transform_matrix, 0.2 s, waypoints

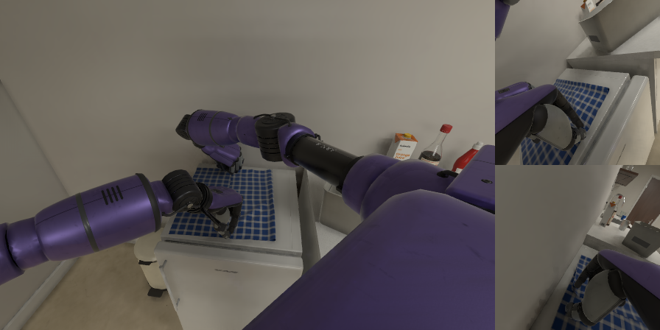R 938 -585 32, 21 -20 -96, -69 -73 0, 28, tips 26 44 218, 27 120 219, 11 76 130, -17 71 116, -37 68 105. L 591 -342 41, 0 0 -100, -34 94 0, 0, tips 27 -70 216, 30 -94 218, 12 -79 110, -18 -75 98, -39 -73 89. Head -38 34. Camera 113 -55 725, 65 -51 -57, -61 -79 1
right matrix: 0.697 -0.686 0.206 0.938 -0.657 -0.727 -0.198 -0.585 0.286 0.003 -0.958 0.032; gripper: 0.028; thumb: 0.026 0.044 0.218; index: 0.027 0.120 0.219; middle: 0.011 0.076 0.130; ring: -0.017 0.071 0.116; little: -0.037 0.068 0.105
left matrix: -0.939 -0.344 0.001 0.591 -0.344 0.939 0.001 -0.342 -0.001 0.000 -1.000 0.041; gripper: 0.000; thumb: 0.027 -0.070 0.216; index: 0.030 -0.094 0.218; middle: 0.012 -0.079 0.110; ring: -0.018 -0.075 0.098; little: -0.039 -0.073 0.089
head: -0.661 0.593

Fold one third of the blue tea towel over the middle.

right matrix: 0.694 -0.687 0.215 0.943 -0.658 -0.727 -0.197 -0.585 0.292 -0.004 -0.957 0.033; thumb: 0.026 0.043 0.217; index: 0.026 0.120 0.219; middle: 0.010 0.076 0.130; ring: -0.018 0.071 0.115
left matrix: -0.937 -0.350 0.001 0.591 -0.350 0.937 -0.001 -0.341 -0.001 -0.002 -1.000 0.038; thumb: 0.029 -0.089 0.209; index: 0.032 -0.076 0.211; middle: 0.012 -0.078 0.113; ring: -0.018 -0.074 0.101; little: -0.038 -0.072 0.092
head: -0.661 0.590
